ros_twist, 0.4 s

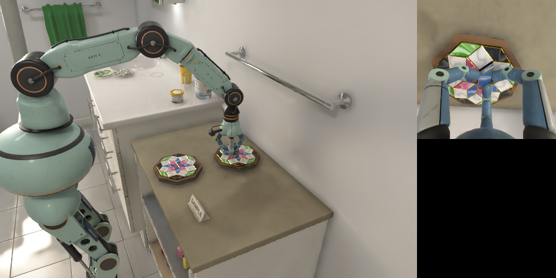R 614 -148 35, 0 0 -100, 42 91 0, 21, tips 0 -21 132, 15 9 132, -15 9 132. Base. Camera 71 -1089 732, 37 78 -51, 90 -43 -1

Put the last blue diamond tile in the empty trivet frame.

twist: {linear: {x: 0.001, y: -0.001, z: -0.014}, angular: {x: 0.00, y: 0.00, z: -0.04}}
gripper: {position: 0.006}
thumb: {thumb_x: 0.000, thumb_y: 0.000, thumb_z: 0.000}
index: {index_x: 0.000, index_y: 0.000, index_z: 0.000}
middle: {middle_x: 0.000, middle_y: 0.000, middle_z: 0.000}
cmd_vel: {linear: {x: 0.000, y: 0.000}, angular: {z: 0.000}}
